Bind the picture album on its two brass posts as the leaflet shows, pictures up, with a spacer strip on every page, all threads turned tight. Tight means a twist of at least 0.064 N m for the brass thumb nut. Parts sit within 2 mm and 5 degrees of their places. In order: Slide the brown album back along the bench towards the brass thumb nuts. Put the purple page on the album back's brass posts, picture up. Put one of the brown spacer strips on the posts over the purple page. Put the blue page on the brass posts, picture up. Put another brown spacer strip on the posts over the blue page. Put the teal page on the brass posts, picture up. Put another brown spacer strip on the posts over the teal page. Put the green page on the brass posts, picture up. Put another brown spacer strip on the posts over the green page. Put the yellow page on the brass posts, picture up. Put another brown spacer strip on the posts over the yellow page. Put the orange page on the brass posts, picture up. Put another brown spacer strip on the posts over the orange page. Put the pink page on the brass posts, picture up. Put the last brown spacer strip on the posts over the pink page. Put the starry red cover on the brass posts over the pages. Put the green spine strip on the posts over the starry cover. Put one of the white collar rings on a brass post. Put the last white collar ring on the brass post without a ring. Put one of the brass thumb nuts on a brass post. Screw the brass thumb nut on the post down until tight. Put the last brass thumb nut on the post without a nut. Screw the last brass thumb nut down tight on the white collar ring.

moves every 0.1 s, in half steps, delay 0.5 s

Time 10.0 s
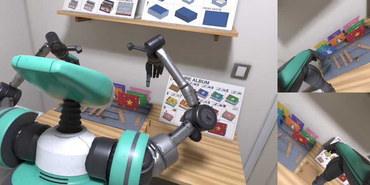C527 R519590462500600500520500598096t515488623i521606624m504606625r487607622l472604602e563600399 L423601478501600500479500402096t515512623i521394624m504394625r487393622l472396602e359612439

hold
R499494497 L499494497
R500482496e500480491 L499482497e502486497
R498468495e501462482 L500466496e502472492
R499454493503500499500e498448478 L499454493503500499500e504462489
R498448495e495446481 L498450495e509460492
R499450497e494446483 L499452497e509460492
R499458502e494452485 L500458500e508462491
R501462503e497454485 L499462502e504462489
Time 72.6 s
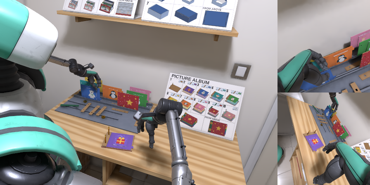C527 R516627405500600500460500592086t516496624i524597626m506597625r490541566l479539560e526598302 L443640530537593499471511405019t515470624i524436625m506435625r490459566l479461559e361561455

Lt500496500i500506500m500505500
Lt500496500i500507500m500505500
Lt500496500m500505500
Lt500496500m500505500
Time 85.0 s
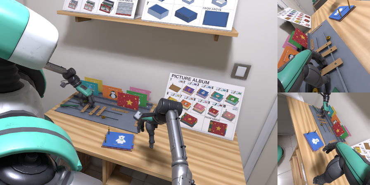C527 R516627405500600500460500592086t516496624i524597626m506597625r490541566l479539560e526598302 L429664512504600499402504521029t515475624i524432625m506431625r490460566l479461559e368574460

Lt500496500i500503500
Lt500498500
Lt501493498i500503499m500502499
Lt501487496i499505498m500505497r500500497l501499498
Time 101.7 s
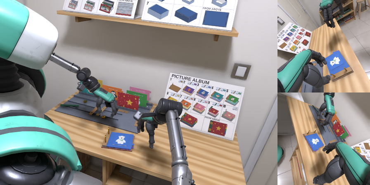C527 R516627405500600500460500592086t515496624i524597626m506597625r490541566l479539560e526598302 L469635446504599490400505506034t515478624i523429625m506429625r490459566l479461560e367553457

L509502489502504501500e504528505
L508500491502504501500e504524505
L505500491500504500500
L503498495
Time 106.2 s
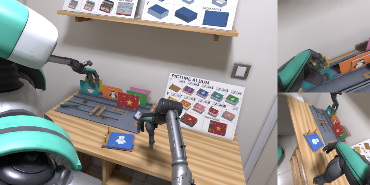C527 R516627405500600500460500592086t516496624i524597626m506597625r490541566l479539560e526598302 L437642548537593500472511405021t515471624i523434625m506435625r490460566l478462559e367571459

Lt500496500i500505500m500505500
Lt500496500i500505500m500505500
Lt500496500i500504500m500505500
L499500497i500501499m500501500
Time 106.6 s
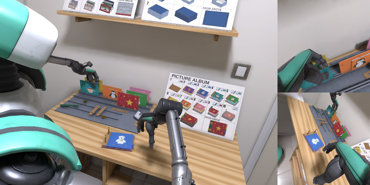C527 R516627405500600500460500592086t516496624i524597626m506597625r490541566l479539560e526598302 L437642548537593500472511405011t515466624i524441625m506440625r490460566l478462559e367571459

L499496497t500494498i499504498m500502498l501499500
L501490498t501488495i498507497m499505496r500500497l501499498
L500476500t502485493i497510496m499509495
L501458498r500500497l501500497
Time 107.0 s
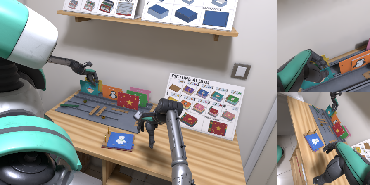C527 R516627405500600500460500592086t516496624i524597626m506597625r490541566l479539560e526598302 L437642548537593500472511405001t515462624i524446626m506446625r490460566l478462559e367571459

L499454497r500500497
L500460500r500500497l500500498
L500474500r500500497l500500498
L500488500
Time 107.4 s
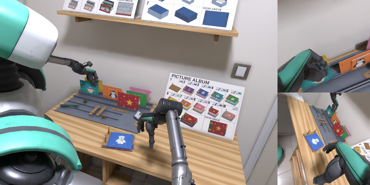C527 R516627405500600500460500592086t515496624i524597626m506597625r490541566l479539560e526598302 L437642548536593500472510405000t515460624i524447626m506446625r490459565l479461559e367571459

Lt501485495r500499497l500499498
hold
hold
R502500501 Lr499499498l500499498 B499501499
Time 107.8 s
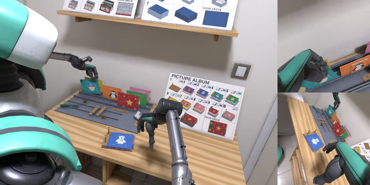C527 R516627404500600500460500592086t516496624i524597626m506597625r490541566l479539560e526598302 L437633548537593500472511405000t515460623i523448625m506447625r490460561l479461555e365568458

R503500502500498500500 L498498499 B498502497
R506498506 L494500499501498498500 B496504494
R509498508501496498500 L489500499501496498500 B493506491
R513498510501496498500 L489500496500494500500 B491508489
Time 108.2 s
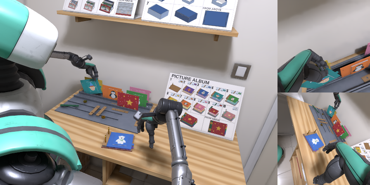C527 R516627405500600500460500592086t515496624i524597626m506597625r490541566l479539560e526598302 L437632548537593500472511405000t515460624i523448625m506447625r490459558l479460553e365567458

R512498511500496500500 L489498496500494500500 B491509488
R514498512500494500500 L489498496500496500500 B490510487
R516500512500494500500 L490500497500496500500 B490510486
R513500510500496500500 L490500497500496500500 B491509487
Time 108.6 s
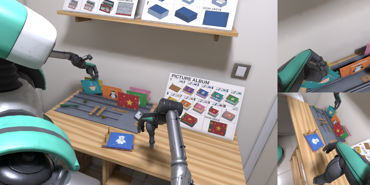C527 R516627405500600500460500592086t515496624i524597626m506597625r490541566l479539560e524598302 L437632548537593500472511405000t515460624i523448625m506447625r490458556l478459551e365567459

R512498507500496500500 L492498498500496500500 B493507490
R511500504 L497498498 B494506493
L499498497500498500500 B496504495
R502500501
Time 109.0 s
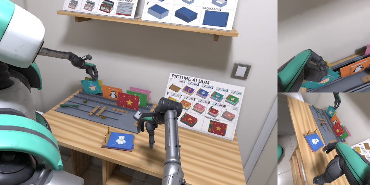C527 R516627405500600500460500591086t515496624i524597626m506597625r490541566l479539560e517597303 L437632548537593500472511405000t515460624i523448625m506447625r490458556l478459551e362565461

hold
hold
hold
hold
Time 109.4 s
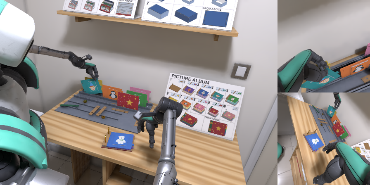C527 R516627405500600500460500592086t515496624i524597626m506597625r490541566l479539560e512597304 L437632548537593500472511405000t515460624i523448625m506447625r490458556l478459551e360563463

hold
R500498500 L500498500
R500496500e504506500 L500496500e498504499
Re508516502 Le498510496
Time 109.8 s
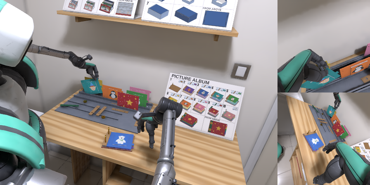C527 R516627404500600500460500592086t516496624i524597626m506597625r490541566l479539560e511597304 L437632548537593500472511405000t515460624i523448625m506447625r490458556l478459551e360563464

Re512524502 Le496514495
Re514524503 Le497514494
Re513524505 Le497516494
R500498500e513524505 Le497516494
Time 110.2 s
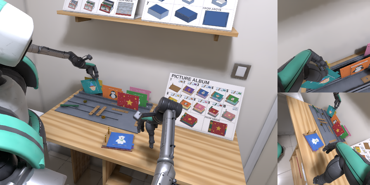C527 R516627404500600500460500592086t516496624i524597626m506597625r490541566l479539560e511597304 L437632548537593500472511405000t515460624i523448625m506447625r490458556l478459551e360563464

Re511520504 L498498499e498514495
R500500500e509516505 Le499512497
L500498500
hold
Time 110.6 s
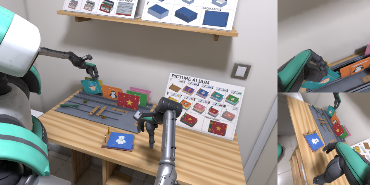C527 R516627404500600500460500592086t516496624i524597626m506597625r490541566l479539560e513601304 L437632548537593500472511405000t515460624i523448625m506447625r490458556l478459551e360566463

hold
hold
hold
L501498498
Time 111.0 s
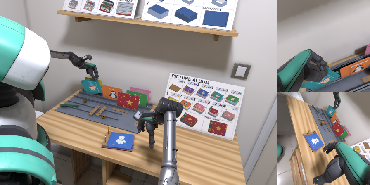C527 R516627404500600500460500592086t516496624i524597626m506597625r490541566l479539560e516605305 L437632548537593500472511405000t515460624i523448625m506447625r490458556l478459551e359569462

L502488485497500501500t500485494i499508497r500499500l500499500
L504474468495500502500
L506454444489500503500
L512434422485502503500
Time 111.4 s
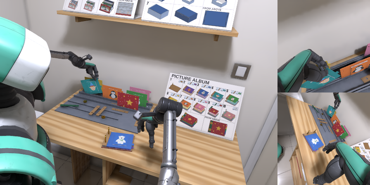C527 R516627404500600500460500592086t515496624i524597626m506597625r490541566l479539560e516605306 L437632548537593500472511405000t515460624i523448625m506447625r490458556l478459551e359569462

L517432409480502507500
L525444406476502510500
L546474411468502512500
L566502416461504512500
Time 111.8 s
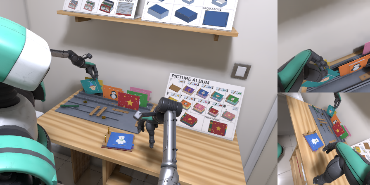C527 R516627405500600500460500592086t515496624i524597626m506597625r490541566l479539560e516606306 L437629543536593497472508404000t515460624i524448625m506447625r490457556l478458551e358566461

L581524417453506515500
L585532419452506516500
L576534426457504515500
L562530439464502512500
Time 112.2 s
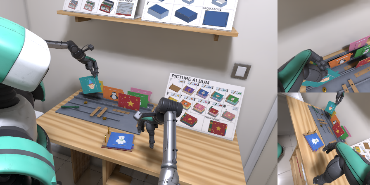C527 R516627404500600500460500592086t515496624i524597626m506597625r490541566l479539560e516605306 L442616524531594483471493405000t515460624i524448625m506447625r490457556l478458551e354558455

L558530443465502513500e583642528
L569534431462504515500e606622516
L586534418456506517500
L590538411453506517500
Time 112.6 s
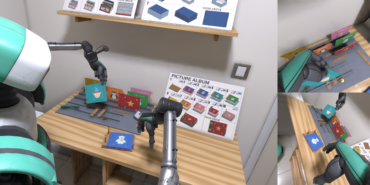C527 R516627404500600500460500592086t516496624i524597626m506597625r490541566l479539560e516606306 L458621505519586453470459414000t515460624i524448625m506447625r490457556l478458551e364568464

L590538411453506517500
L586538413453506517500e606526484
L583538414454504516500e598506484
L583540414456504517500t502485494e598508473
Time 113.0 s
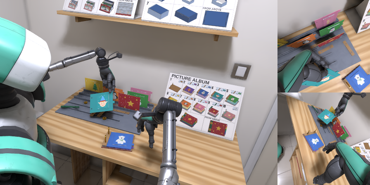C527 R516627405500600500460500592086t516496624i524597626m506597625r490541566l479539560e516606306 L471627491511571431474435429000t515460624i524448625m506447625r490457556l478458551e381596471

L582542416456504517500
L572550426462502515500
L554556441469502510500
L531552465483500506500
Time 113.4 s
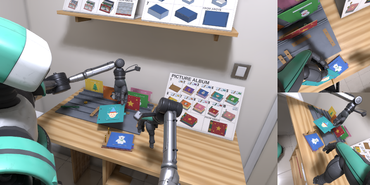C527 R516627404500600500460500592086t516496624i524597626m506597625r490541566l479539560e516606306 L489634472500544410482411457000t515460624i524448625m506447625r490457556l478458551e407607469

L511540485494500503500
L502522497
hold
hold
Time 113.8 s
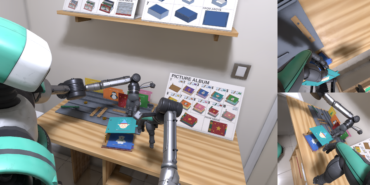C527 R516627404500600500460500592086t516496624i524597626m506597625r490541566l479539560e516606306 L505643455494514401492401487000t515460624i524448625m506447625r490457556l478458551e429610461

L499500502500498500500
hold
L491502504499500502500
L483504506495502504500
